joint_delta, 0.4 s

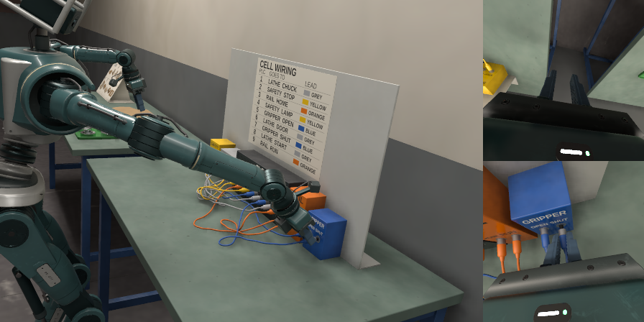R joints 83 64 -106 49 -58 33 -28, 607 -597 60, 65 0 -76, -1 -100 0, 13. L joints 134 80 -128 116 89 -77 -145, 433 379 195, 32 -1 -95, 1 100 0, 28. Torso joints 411. Base. Camera -94 -1411 572, 48 83 -29, 88 -47 11

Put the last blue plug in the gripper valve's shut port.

R487474515459518509478487 L499497500498501502500500 B500500500
